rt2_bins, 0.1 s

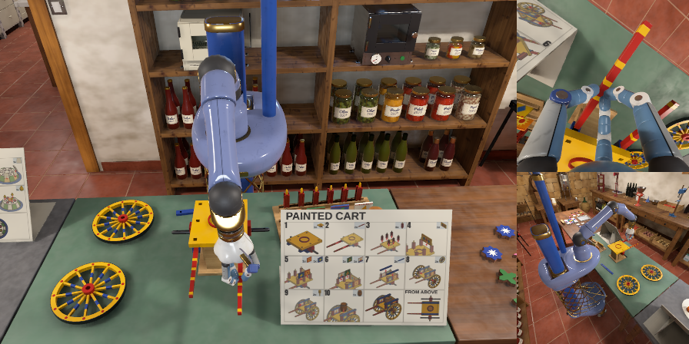R 644 40 137, 2 5 -100, 0 -100 -5, 5, tips 0 -14 146, 5 7 143, -5 7 144. Base. Camera 1284 90 937, -80 1 -60, 3 100 -2

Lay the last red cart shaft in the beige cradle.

0 127 128 128 128 128 128 214 128 128 128 128 128 128 128 128 128 128 128 128
